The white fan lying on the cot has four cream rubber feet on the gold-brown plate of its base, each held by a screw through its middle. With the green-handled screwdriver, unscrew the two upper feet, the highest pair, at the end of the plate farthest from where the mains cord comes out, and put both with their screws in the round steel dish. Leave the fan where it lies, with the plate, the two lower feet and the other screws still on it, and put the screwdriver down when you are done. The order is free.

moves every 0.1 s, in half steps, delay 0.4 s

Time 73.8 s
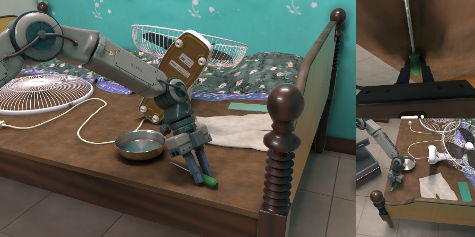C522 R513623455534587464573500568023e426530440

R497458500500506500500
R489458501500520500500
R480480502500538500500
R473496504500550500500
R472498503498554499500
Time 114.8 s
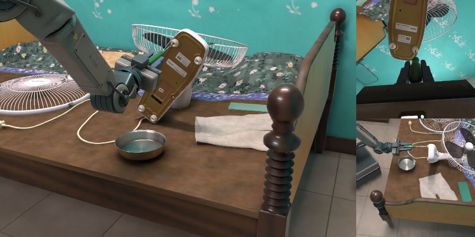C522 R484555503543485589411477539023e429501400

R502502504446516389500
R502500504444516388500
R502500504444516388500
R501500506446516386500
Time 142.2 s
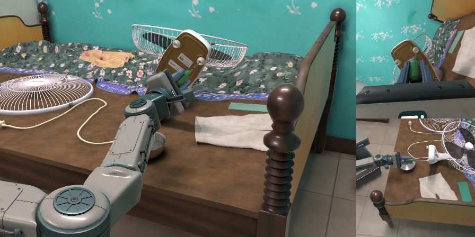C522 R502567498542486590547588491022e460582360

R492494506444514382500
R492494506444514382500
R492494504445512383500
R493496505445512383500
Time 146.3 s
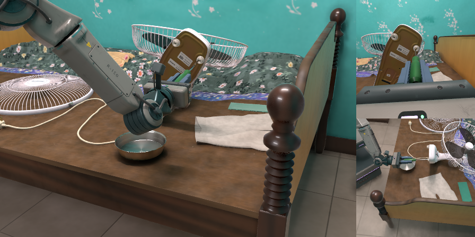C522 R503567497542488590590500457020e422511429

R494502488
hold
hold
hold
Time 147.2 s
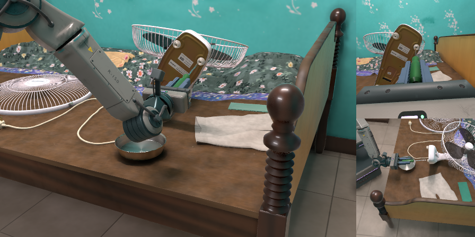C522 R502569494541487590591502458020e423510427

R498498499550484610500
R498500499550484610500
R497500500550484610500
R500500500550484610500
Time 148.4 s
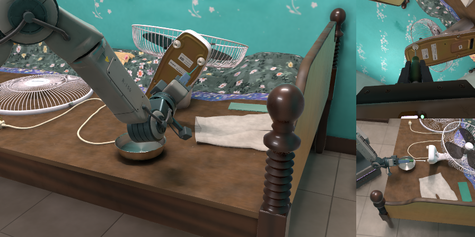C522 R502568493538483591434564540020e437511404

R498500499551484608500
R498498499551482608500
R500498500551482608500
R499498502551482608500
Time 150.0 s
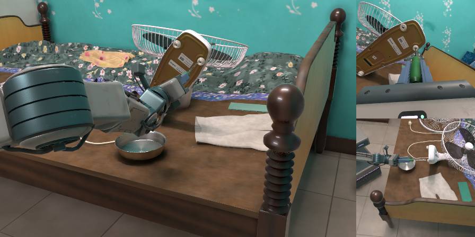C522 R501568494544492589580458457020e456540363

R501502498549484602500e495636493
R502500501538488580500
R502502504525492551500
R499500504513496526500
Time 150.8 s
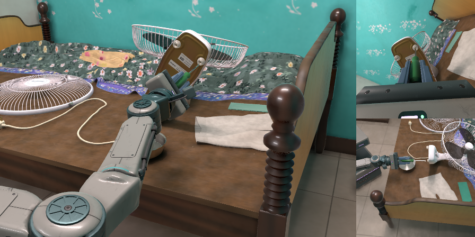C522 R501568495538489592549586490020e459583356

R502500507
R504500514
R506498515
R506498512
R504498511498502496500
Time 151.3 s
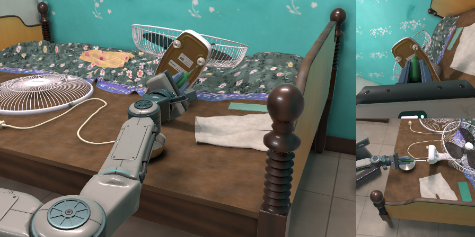C522 R501568495538489592546589492020e459584356

R502498510494502488500
R499498507486506470500
R498498506476508450500
R495496506462510423500
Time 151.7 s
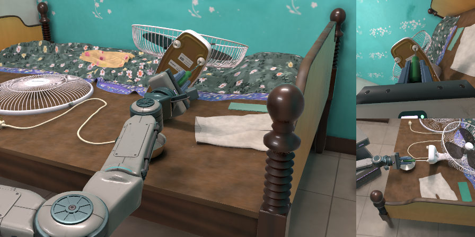C522 R502568497538489592546588492020e459584359

R495496503451512401500
R493494505446514386500e502394507
R493494505445514383500e497390516
R493492505445514383500e491386524
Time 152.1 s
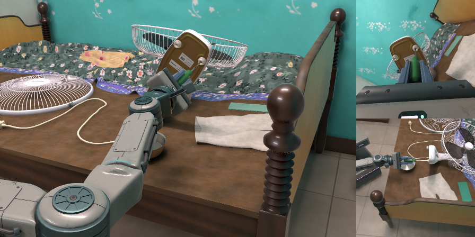C522 R502567499540490591566573479020e460577359

R493494505445514383500e486392533
R493494505445512383500e480396540
R493494505445512383500e477404548
R493496505445512383500e472410557
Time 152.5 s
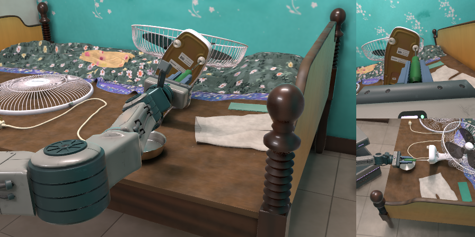C522 R502567499543492590590508457020e460560361

R495496506445512383500
R495498506445514383500
R495498506445514383500
R495498506444514385500
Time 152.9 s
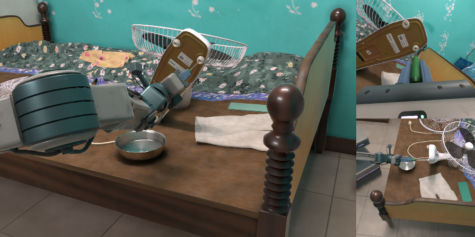C522 R502567498547491588558428461020e457538369

R495498506444514385500
R495498506444514385500
R495500506444512385500
R497500507443514384500
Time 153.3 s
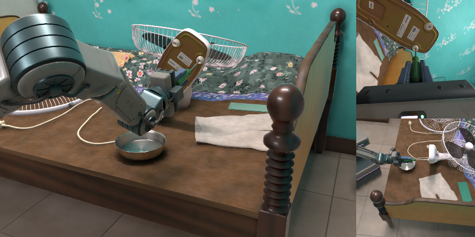C522 R502567498548485586482402493020e451524381

R497500507443514384500
R498500506444514385500
R498500506444514385500
R498500506444514385500
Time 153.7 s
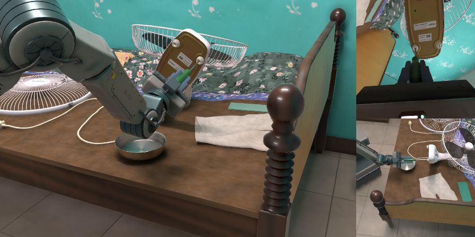C522 R502567498546482587421448531020e445517392

R498500506444514385500
R499500507444514385500
R499502507445514383500
R498500506444514382500
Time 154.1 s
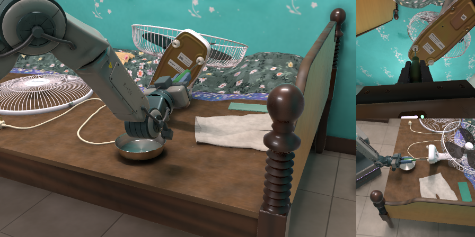C522 R503567497542481589417532545020e440513402

R498500506444514382500
R498500506445514383500
R498500506447514385500
R498500506444514385500
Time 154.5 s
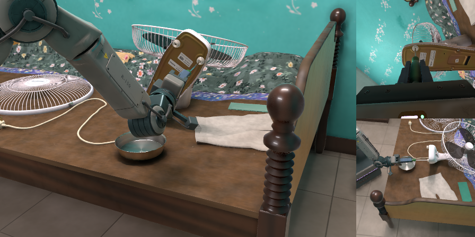C522 R503567497539484591475593527020e435511410

R498498506445514383500
R498500506445514383500
R498500506449512392500
R498498506466508428500
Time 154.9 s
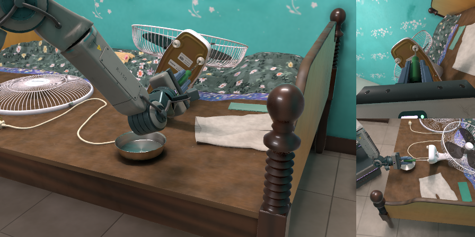C522 R503567497539489591552585488020e429509417

R498498506484500469500
hold
hold
R498500506
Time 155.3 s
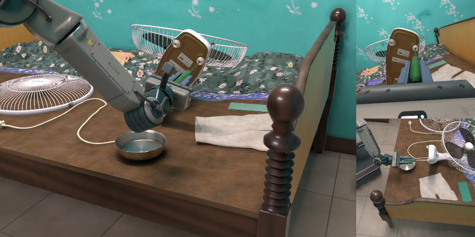C522 R503567497543491590590516459020e422509426

R500500503
R501502498
R502502494
R502502491
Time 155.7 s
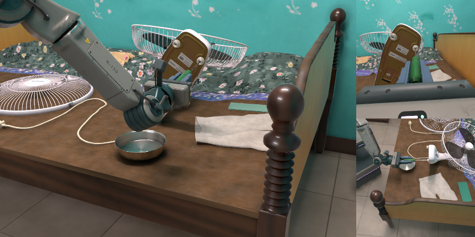C522 R504567497543492590590501457020e421509427

R499502489
R497502487
R496502486511498522500
R496500486529492562500
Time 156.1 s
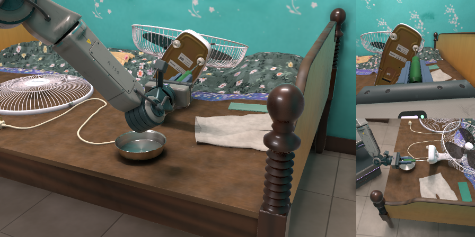C522 R504567496542492590591501458020e421509427

R497500487544486595500
R498500493548484609500
R498500499550484610500
R497498503550484610500
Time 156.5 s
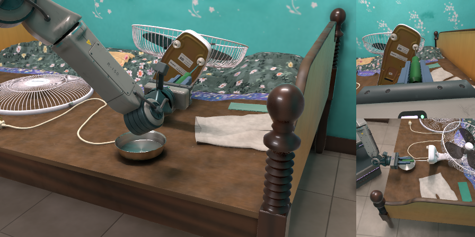C522 R503568494542492591591512459020e422508426

R499500502550484610500
R498500499550482610500
R498500499550482610500
R497500500550484610500
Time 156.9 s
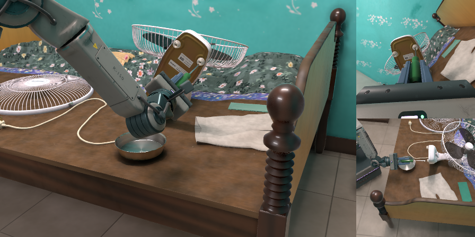C522 R503568493539489592558580485020e427508417

R499500502548484609500
R499500502548484609500
R500498500551482608500
R497498500551484608500
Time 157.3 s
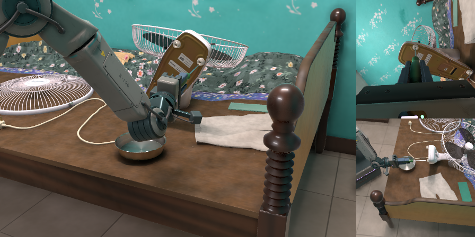C522 R502568493537485592485596522020e433509410

R498500499550484610500
R497498500550482610500
R500498500550482610500
R500498500549482607500
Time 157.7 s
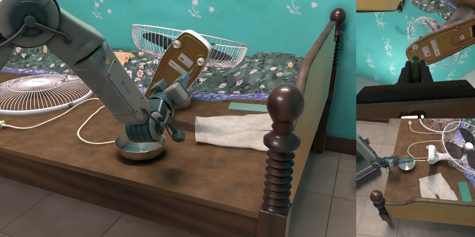C522 R502568493539482590423547543020e438511403

R498498499549484607500
R498500499551484608500
R500498500551484608500
R500500500551482608500
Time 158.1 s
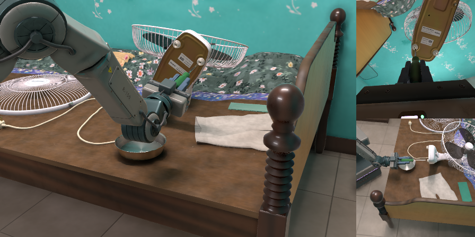C522 R501568493543482589413465535020e442514394

R498498499551482608500e528540437
R498498499551482608500
R500498500551482608500
R500498500551482608500
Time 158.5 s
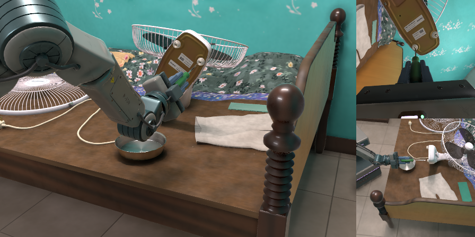C522 R501568494546485587463407504020e447518385

R501500498551484608500
R501500498551484608500
R500500500551482608500
R501500498551482608500
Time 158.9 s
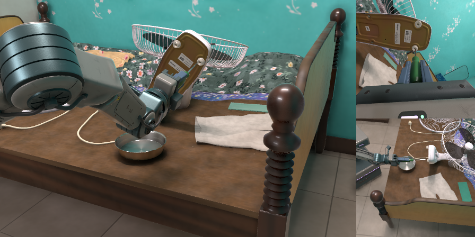C522 R501568494546489588538413469020e452527373

R501500498551484608500
R500502500551484608500
R500502500551484608500e505624484
R500504500549484607500e498634490
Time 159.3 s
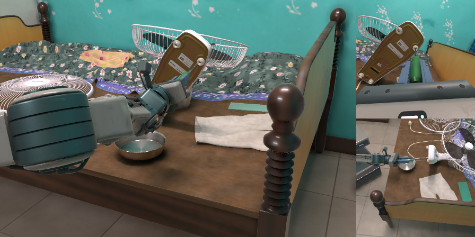C522 R501568494543492590587478456020e457544361

R499502502544486592500
R499500504532490565500
R499502504518494538500
R500500503507498516500
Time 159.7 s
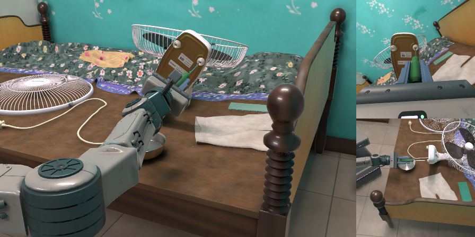C522 R501568494539491591576558473020e460567355

hold
hold
hold
R503500505
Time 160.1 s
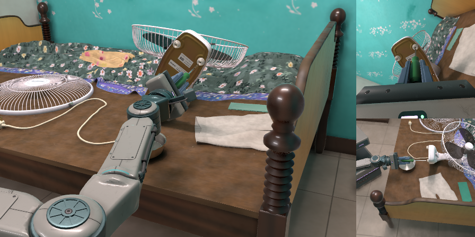C522 R500568495537489592546588492020e459583356

R507498511
R509498515
R506498512
R503498513498502496500
R502498510494502488500
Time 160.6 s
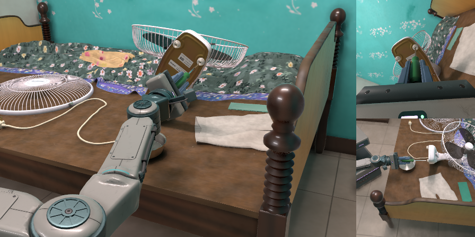C522 R501568495538489592546588491020e459583356

R502498507486504470500
R498498506476506450500
R493498505464512424500
R493496505453514400500
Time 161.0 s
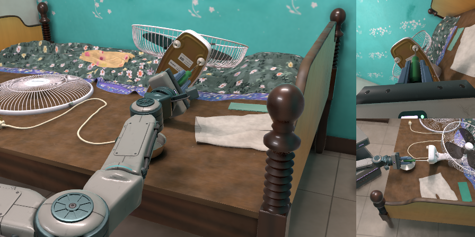C522 R502567498538489592547588491020e459583359

R493494505446514386500
R493494505445514383500
R493494505445514383500
R493494505445512383500
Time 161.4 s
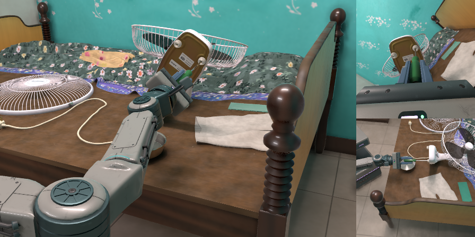C522 R502567498540490591571566476020e460576359

R495494503445512383500
R495496503445514383500
R493496505445514383500
R493496505445514383500
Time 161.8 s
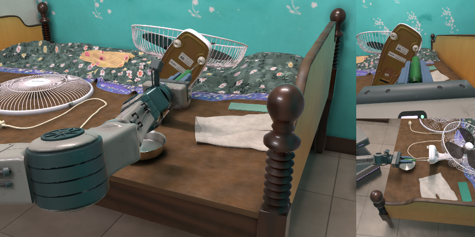C522 R502567498545492589588486455020e460556362

R495498506445512383500
R495498506445512383500
R495498506445514383500
R495500506443514384500
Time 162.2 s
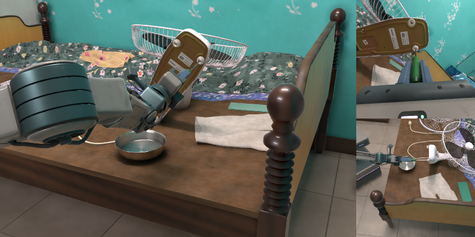C522 R502567498547490587541415467020e456535370

R495498506443514384500
R497500507443514384500
R497500507444514385500
R498500506444514385500
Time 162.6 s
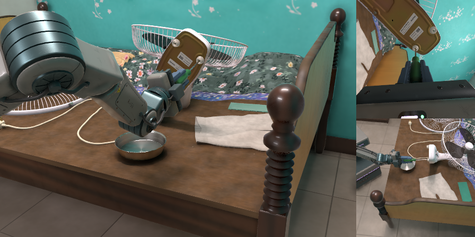C522 R502567498547484587464407503020e450523382

R498500506444514385500
R498502506443514384500
R498500506443514384500
R498500506444514385500
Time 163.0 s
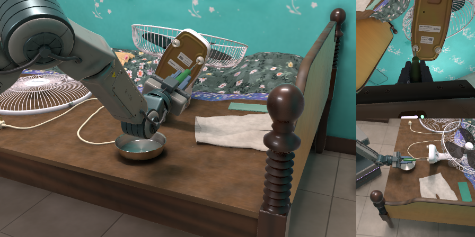C522 R502567497545482588413468538020e445517393

R498500506445514383500
R498500506445514383500
R499500507445514383500
R498500506445514383500
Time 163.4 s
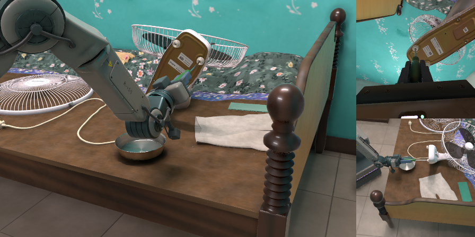C522 R503567497541482590427552544020e439513402

R498500506445514383500
R498500506445514383500
R498500506445514383500
R498500506445514383500
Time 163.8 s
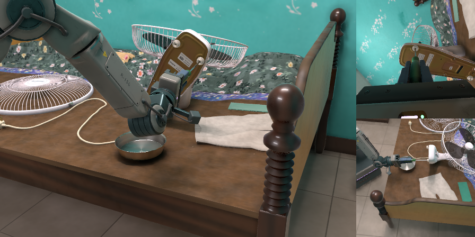C522 R503567497539486591494598518020e434510410

R498498506445514383500
R498498506447512390500
R498498506466506428500
R498500506485502467500
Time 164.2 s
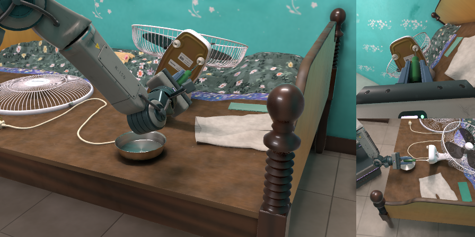C522 R503567496540489591566572479020e428508418

R498500506496498492500
hold
hold
R500502500
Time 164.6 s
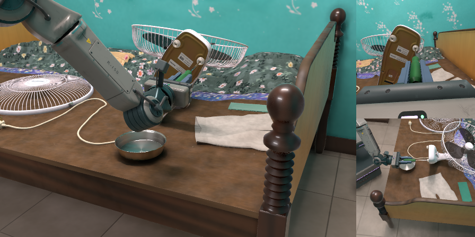C522 R503567496543491590590504457020e422508425

R504502495
R503502493
R500502490
R497502487
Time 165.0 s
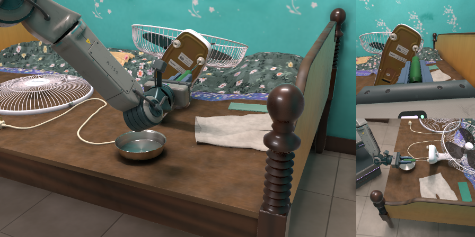C522 R504567496543491590590501457020e422508426

R496502486504498508500
R496502486519494544500
R496502486537488582500
R498500490548486603500
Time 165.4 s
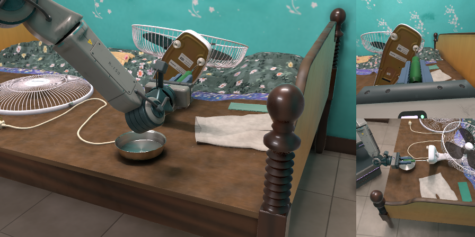C522 R504567495542491590591500458020e422509425

R498500496548484609500
R499500502550482610500
R499500502550482610500
R499500502550484610500
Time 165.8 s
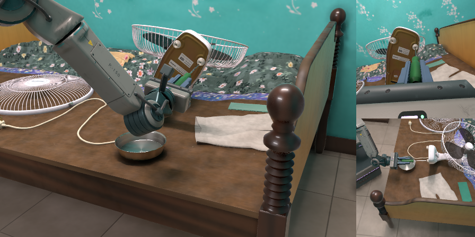C522 R503568493541491591588531464020e424508421

R498498499550484610500
R498500499550484610500
R500500500548484609500
R499500502548482609500
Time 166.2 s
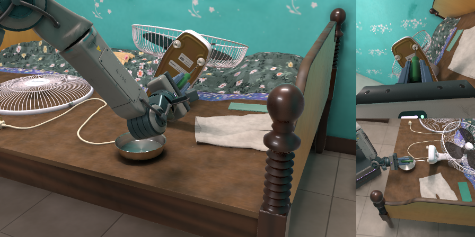C522 R503568493538488592541591495020e431508413

R497500500550482610500
R497498500550484610500
R497498500550484610500
R500498500551484608500
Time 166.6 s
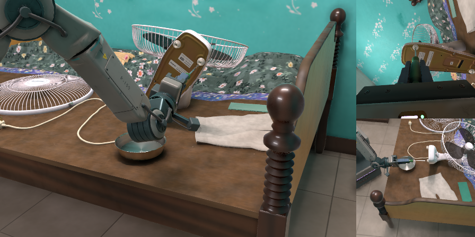C522 R502568493538485591466590529020e436510406

R500500500551484608500
R497498500549482607500
R498498499551482608500
R500498500551482608500
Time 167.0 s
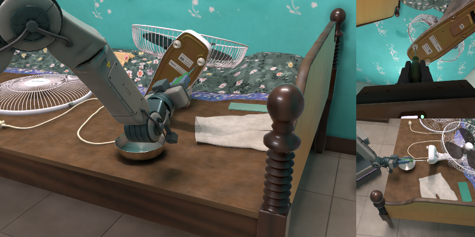C522 R502568493540482590414527544020e440512398

R500498500550482610500
R500498500548482609500
R498498499551484608500
R500500500551484608500
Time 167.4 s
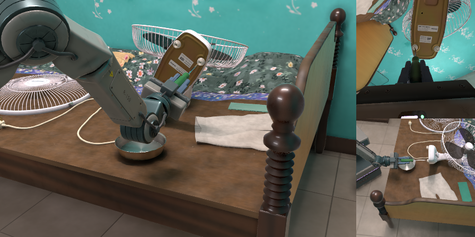C522 R501568493544482588421446529020e445516390

R500500500551482608500
R501498498551482608500e529566433
R500498500551482608500
R501500498551484608500
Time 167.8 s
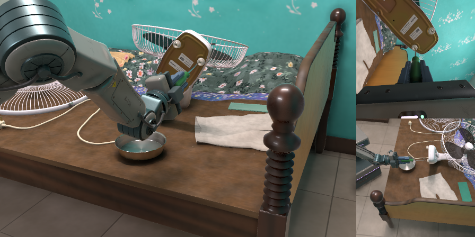C522 R501568493546486588481402494020e449521380

R501500498551484608500
R500500497551484608500
R498500499551482608500
R500502500552482607500
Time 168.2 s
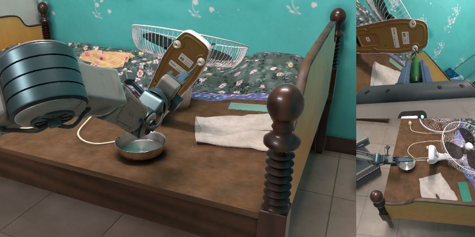C522 R501568494545490589555425464020e455533367

R500502500552484607500
R500502500549484607500e501616493
R499502502548484603500e496612502
R500504503538488580500
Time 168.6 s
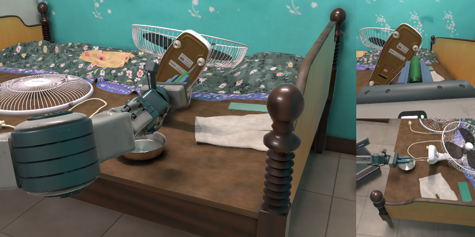C522 R500568494542492590591499458020e459554357

R500500503525492551500
R500500503513496526500
hold
hold
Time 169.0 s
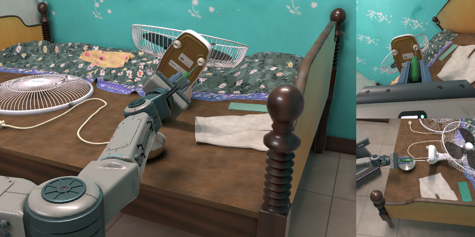C522 R500568494538490592565573480020e459577354

hold
R502498507
R504496514
R506496515
